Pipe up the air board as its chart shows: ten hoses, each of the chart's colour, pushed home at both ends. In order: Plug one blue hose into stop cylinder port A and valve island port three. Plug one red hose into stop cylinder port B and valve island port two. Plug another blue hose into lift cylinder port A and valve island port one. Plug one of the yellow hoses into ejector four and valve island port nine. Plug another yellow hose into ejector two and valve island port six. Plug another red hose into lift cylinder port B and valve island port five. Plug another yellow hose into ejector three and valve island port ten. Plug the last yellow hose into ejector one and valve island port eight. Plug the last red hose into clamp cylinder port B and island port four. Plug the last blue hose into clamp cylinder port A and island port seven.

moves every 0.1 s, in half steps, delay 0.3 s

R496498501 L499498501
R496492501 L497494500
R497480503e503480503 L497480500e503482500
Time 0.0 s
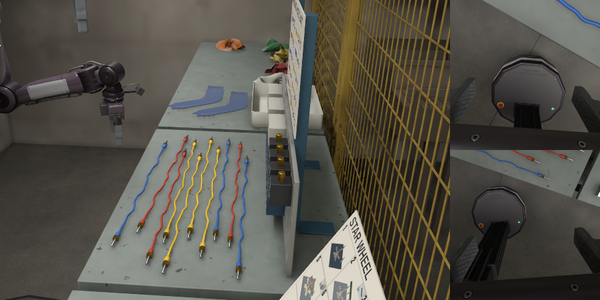C525 R421557543500600500533500406110e361494496 L416665633500600500534500406110e328632636

R497468503e506466500 L497468503e501466501
R496468501e507466499 L497468503e501464501
R496478501e506478500 L496480501e501476499
hold
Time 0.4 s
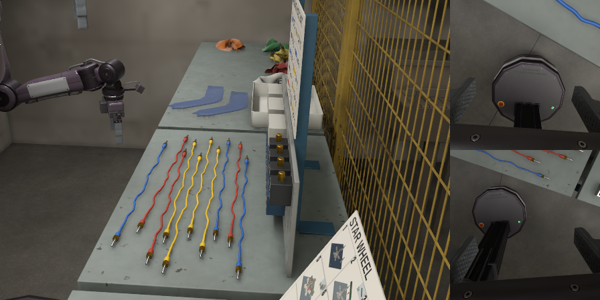C525 R421553543500600500533500406110e361490496 L416661633500600500534500406110e328628636

hold
L499498501
hold
hold
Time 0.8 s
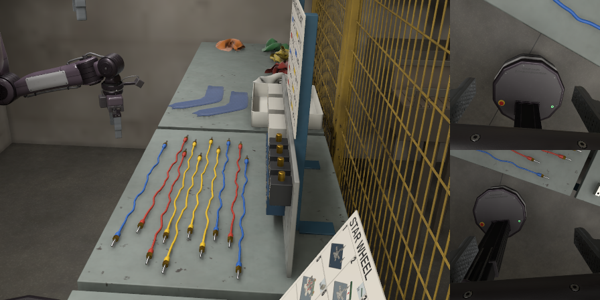C525 R421550543500600500533501406110e361487496 L415659633500600500534500406110e328625636

hold
R499502501500498500500
R504508499501496499500
R514514498503492497500
R521522497504488496500e526518481
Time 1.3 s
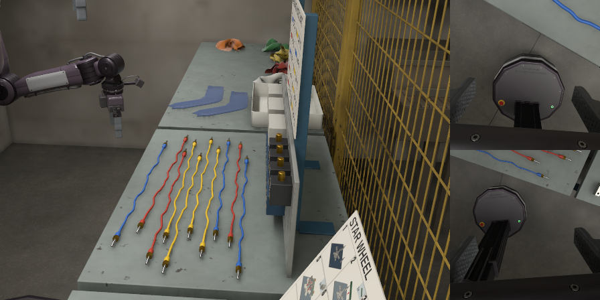C525 R421551543500600500534500406110e361488496 L415658633500600500534500406110e328625636

R526530496504486496500e534524475
R530536497507482496500e537528472
R535542500510480493500e538536468
R540550502512480492500e540544464
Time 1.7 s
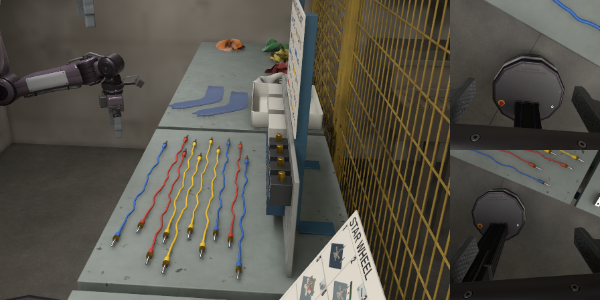C525 R426556542502600503542502409110e366491491 L416658633500600500534500406110e328625636

R542558502512478489500e541552462
R545566505513478488500e543560461
R545572511515480487500e542568460
R545576513518484484500e536576459
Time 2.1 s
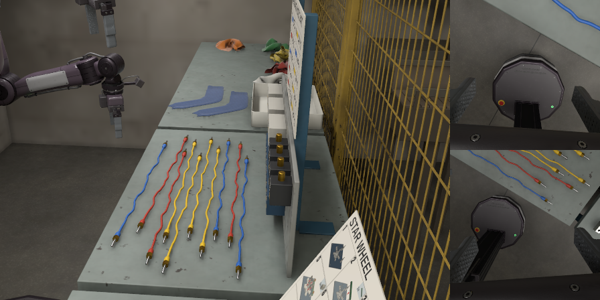C525 R436567542506599513556507418110e374501483 L416658633500600500534500406110e328625636

R542580516519486483500e530588459
R539582516519488483500e526594463
R535584517518492481500e519600467
R530586516517496480500e508602471
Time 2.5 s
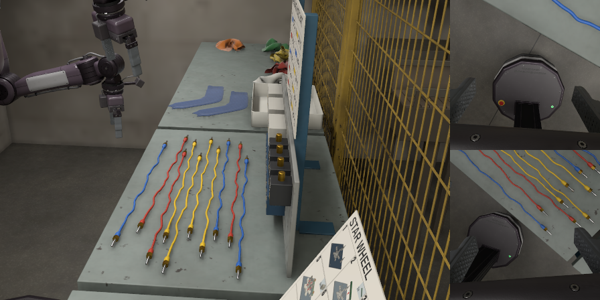C525 R447585545513595527568511428110e382518474 L416658633500600500534500406110e328625636

R525586515517502480500e497602476
R521584511515506481500e490604480
R514582506512510484500
R507582499509514483500
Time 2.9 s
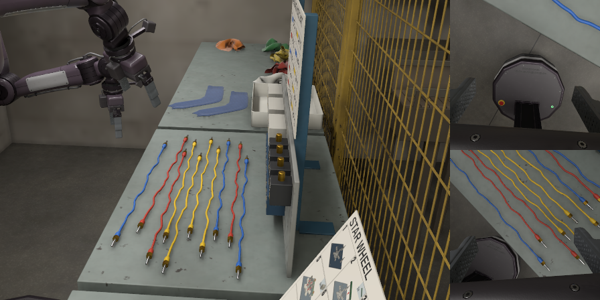C525 R455605548525588540572510431110e384541468 L416658633500600500534500406110e328625636

R500580494506518486500
R493578490503520489500
R488574487500522492500
R482570484499522496500e454570509
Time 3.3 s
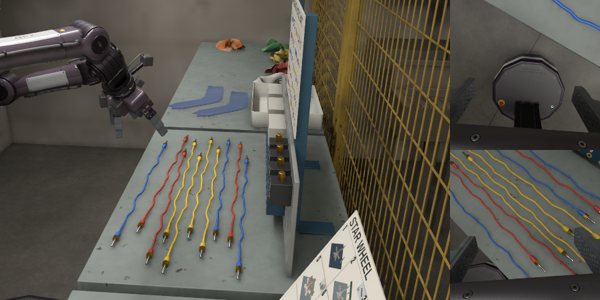C525 R457623548539581543566508425110e378564465 L416658633500600500534500406110e328625636

R477566480497522497500e447570513
R471560477496522498500e446558514
R470554476494520500500e451546515
R470548479494518503500e458540516
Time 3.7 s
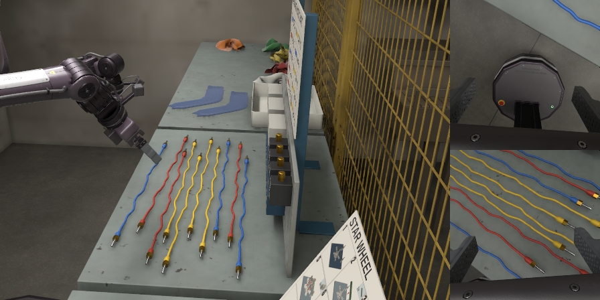C525 R454640544549580535553505415110e366580467 L416658633500600500534500406110e328625636

R470540482493516504500e464534517
R471534486493514504500e468526513
R475528487496512504500e475520512
R481520491497508503500e481516509
